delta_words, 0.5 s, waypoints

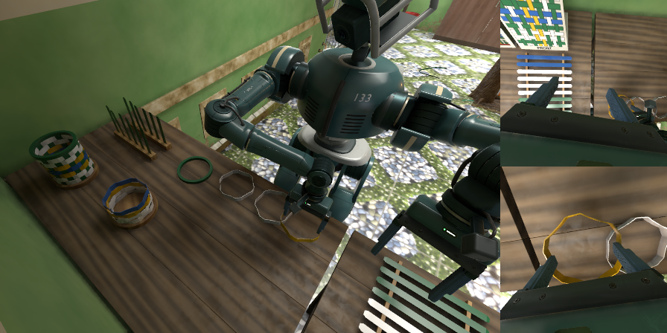R 177 664 382, -6 99 -9, -84 0 54, 104. L 272 413 146, -29 92 -26, -66 0 75, 90. Base. Camera 732, 1 74 68, 100 -2 0

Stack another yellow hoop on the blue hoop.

R left 141 up 17 away 18 tipaway 0 open 3 L right 0 B500500500
